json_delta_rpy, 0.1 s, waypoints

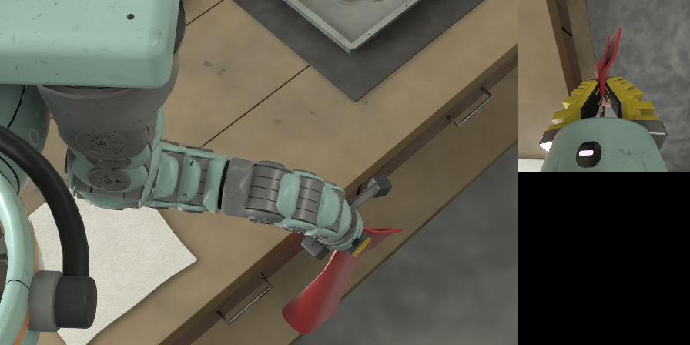R 511 123 64, 27 27 -92, 71 -71 0, 2. Camera 409 -477 1259, -3 51 -86, 100 4 -1

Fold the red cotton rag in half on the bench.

{"arm": {"position": {"x": 0.0, "y": -0.1, "z": -4.4}, "rotation": {"roll": -0.2, "pitch": 0.1, "yaw": -0.6}}}
